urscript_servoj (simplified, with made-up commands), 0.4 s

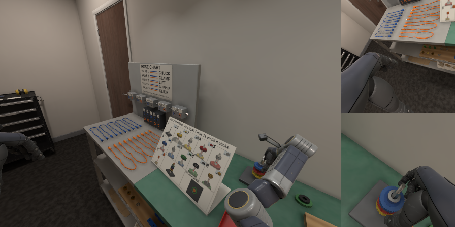R joints 10 70 55 62 -30 -78 -14, 620 -508 114, 16 20 -97, 78 -63 0, 47, tips 15 5 124, 15 89 125, 6 44 74, -10 40 66, -21 39 59. L joints 64 89 -32 100 76 -116 24, 429 341 332, 0 0 -100, -100 0 0, 96, tips 15 12 123, 21 -106 124, 4 -106 125, -13 -107 122, -28 -104 102. Torso joints 544. Base. Camera 127 -8 594, 93 -9 -37, -9 -100 0
right: servoj([0.1678, 1.2284, 0.9575, 1.0893, -0.5178, -1.3545, -0.2493])
right: rq_move(131)
right: set_thumb([0.015, 0.005, 0.124])
right: set_index([0.015, 0.089, 0.125])
right: set_middle([0.006, 0.044, 0.074])
right: set_ring([-0.010, 0.040, 0.066])
right: set_little([-0.021, 0.039, 0.059])
left: servoj([1.1140, 1.5483, -0.5559, 1.7460, 1.3347, -2.0162, 0.4218])
left: rq_move(0)
left: set_thumb([0.015, 0.012, 0.123])
left: set_index([0.021, -0.106, 0.124])
left: set_middle([0.004, -0.106, 0.125])
left: set_ring([-0.013, -0.107, 0.122])
left: set_little([-0.028, -0.104, 0.102])
set_torso([0.544])
set_base([0.000, 0.000, 0.0000])

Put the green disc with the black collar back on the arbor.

right: servoj([0.2744, 1.2119, 1.0101, 1.1124, -0.4677, -1.3882, -0.3958])
right: rq_move(129)
right: set_thumb([0.014, 0.004, 0.124])
left: servoj([1.1135, 1.5499, -0.5553, 1.7449, 1.3352, -2.0167, 0.4221])
set_base([0.000, 0.000, 0.0001])
